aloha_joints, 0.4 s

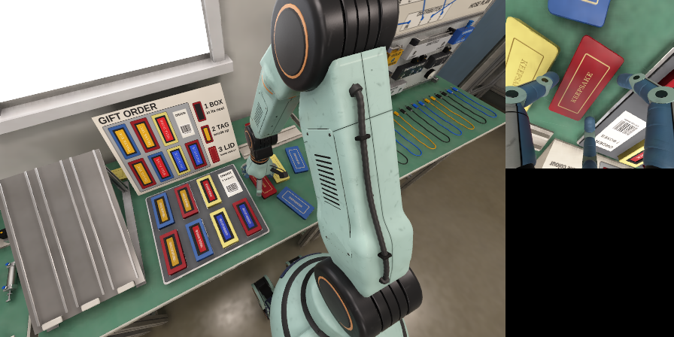R joints 4 27 126 2 20 -97, 372 -28 848, 0 0 -100, -4 100 0, 87, tips 0 -55 147, 43 25 147, -43 25 147. Torso joints 278. Base. Head -28 56. Camera 35 177 1516, 49 -26 -83, -47 -88 0
[0.070, 0.466, 2.191, 0.027, 0.347, -1.701, 0.61, 0.000, -0.055, 0.147, 0.043, 0.025, 0.147, -0.043, 0.025, 0.147, 0.278, 0.000, 0.000, 0.000, -0.490, 0.977]

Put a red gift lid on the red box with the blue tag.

[0.068, 0.496, 2.187, 0.028, 0.321, -1.701, 0.64, 0.000, -0.054, 0.147, 0.046, 0.027, 0.147, -0.046, 0.027, 0.147, 0.278, 0.000, 0.000, 0.000, -0.490, 0.977]
